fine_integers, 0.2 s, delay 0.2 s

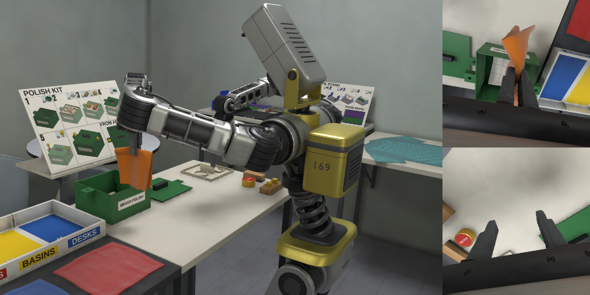R 370 -102 148, 0 0 -100, 42 91 0, 60. L 489 203 234, 3 0 -100, 0 100 0, 7. Base. Camera -426 1092 610, 54 -80 -27, -82 -57 4
37027,-10246,14813,6829,30664,56,5959,48860,20301,23401,-49,31073,22,707,0,0,0

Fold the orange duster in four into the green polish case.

37028,-10246,14813,6828,30664,55,5959,49707,20422,23503,-48,31073,26,682,-3,0,0
